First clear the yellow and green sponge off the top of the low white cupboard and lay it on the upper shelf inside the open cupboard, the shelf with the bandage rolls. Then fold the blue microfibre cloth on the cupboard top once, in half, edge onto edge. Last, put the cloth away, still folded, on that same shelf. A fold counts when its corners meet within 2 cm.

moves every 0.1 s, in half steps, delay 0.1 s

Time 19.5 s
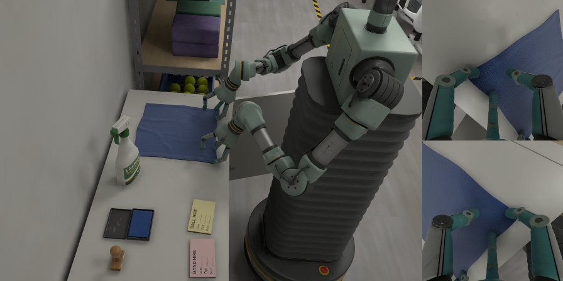C544 R521762567457590502590543495055t500464646i531517646m469517646e593726615 L518761505449586502414449504055t500536647i531483646m469483647e586733450

R502506494t500504500m504499500 L502506506t500494500i496502500m505502500
R502504492t500504500i496499500m504499500 L502506506t500494500i496501501m505502500
R500504492t500504500m504499500 L502504506t500494500i496501501m505501500
R500504492t500504501i496499501m504499501 L502504506t500494500i496501501m505501501
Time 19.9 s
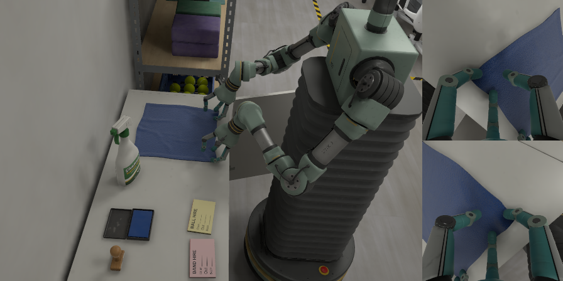C544 R521762567457590502590543495046t500469646i527514646m473515646e592726615 L518762506449586503414449504043t500528647i526486646m474486646e586734451

R500504492t500504501i497499501m503499501 L502504506t500494500i495501500m504501500
R500504492t500505500i496499501m503499501 L502504506t500494500i495501500m505501500
R502504492t500506500i496499501m504499501 L502504506t500494500i495501500m505501500
R502504494t500506500i496499501m504499501 L504504506t500494500i496501501
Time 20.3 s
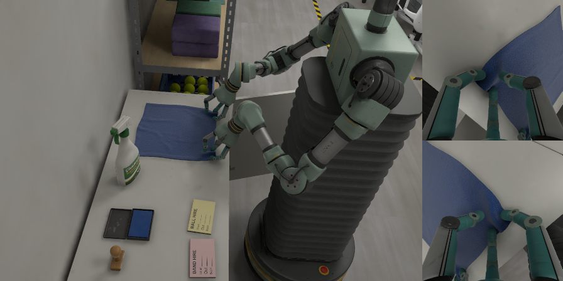C544 R521762565457590502590543495035t500475647i523511646m478512646e592727614 L518762507449586503414449504030t500520647i521490646m478489646e586734452

R502504494t500505500i495499501m504499501 L504504506t500494500i496501501m504501501
R500504492t500506499i495499500m504499500 L502504506t500494500i496501501m504501501
R500504492t500506500i495499500m504499500 L502504506t500494499i495501500m504501500
R500504492t500505500i495499500m504499501 L502504506t500494499i495501500m505501500
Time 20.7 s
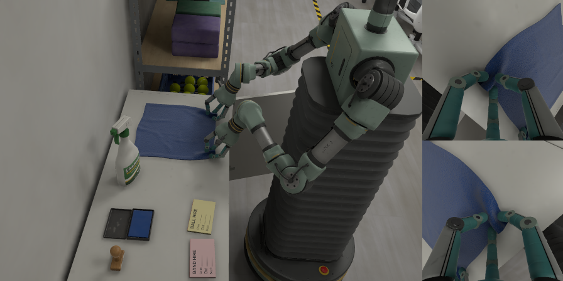C544 R521762564457590502590543495022t500482647i517508646m483509646e592727613 L518763509449586503414449504017t500513647i516493647m483492646e586734453

R500504492t500505500i496499500 L502504506t500495500i495501500m504501500
R502504492t500505500i496500501m503499501 L502504508t500496500i496501500m504501500
R502504494t500505500i496500501m504499501 Lt500495500i495501500m504501501
Rt500506500i496499501 Lt500494499i495501500m504501500
